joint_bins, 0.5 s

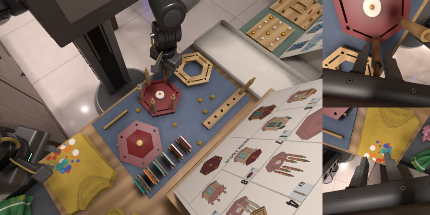R joints 130 53 -125 120 -78 20 117, 441 -380 241, 0 0 -100, 57 -82 0, 31. L joints 106 8 -114 124 -63 1 124, 386 79 112, 0 0 -100, -98 -18 0, 29. Torso joints 726. Base. Camera 666 -186 703, -28 23 -93, 67 74 -1

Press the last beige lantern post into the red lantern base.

128 128 128 128 128 128 128 72 144 132 140 134 124 147 133 66 128 128 128 128
